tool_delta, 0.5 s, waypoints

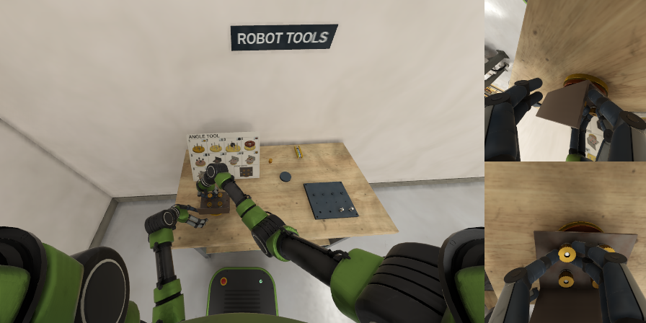R -180 818 403, 0 100 0, 98 0 18, 14, tips 0 -15 144, 12 18 146, -12 13 146. L -208 800 285, 61 77 17, -58 29 76, 69, tips 0 44 145, 12 -42 146, -12 -42 147. Base. Head 0 52. Camera 887, 0 78 62, 100 0 0

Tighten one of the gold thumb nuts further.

R502500499501500521487t500526486i500476489m500481491 L500500500500500500499t500499500i500500500m500500500 B500500500 E500500
